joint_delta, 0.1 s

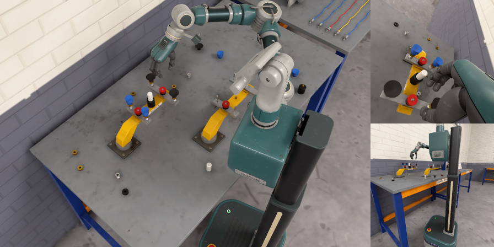R joints 106 67 -92 108 115 -66 -25, 492 -178 1096, 0 0 -100, 43 90 0, 36, tips 15 21 125, 24 73 125, 6 72 125, -10 40 66, -22 40 59. Torso joints 693. Base. Camera -40 676 2155, 27 -51 -82, -89 -45 -2

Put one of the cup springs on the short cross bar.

R501501500503500500501499t500500500i500500500m499500500r500500500l500500499 B530501500
